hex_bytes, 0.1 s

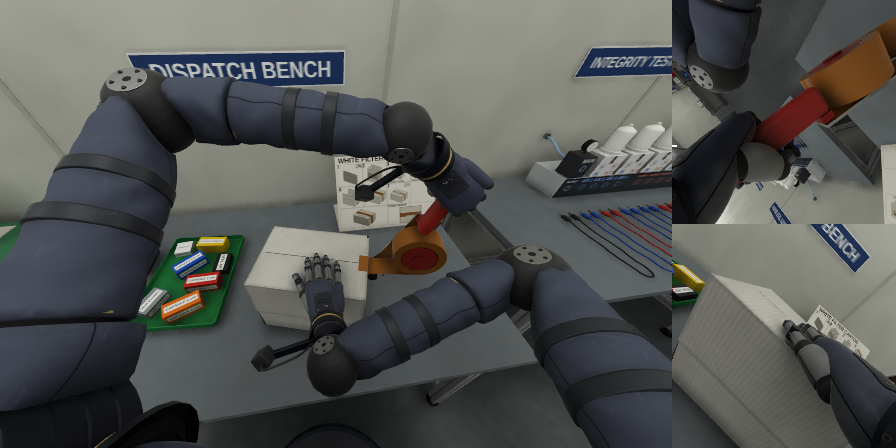R -45 489 271, -6 92 39, -14 -40 91, 30, tips 56 104 75, 27 143 97, 5 153 102, -17 145 98, -40 122 85. L 233 246 373, 50 40 77, -59 -50 64, 0, tips 36 -62 103, 19 -35 73, 5 -34 71, -9 -30 67, -21 -29 64. Base. Head 16 42. Camera 1414, 0 67 75, 100 0 0

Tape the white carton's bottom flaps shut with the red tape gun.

800800800800800800D978008008008008008008008008008008008008008008007C186D7B080D7C97AEFFF800800800800800800800800800800800800800800800800800800800800
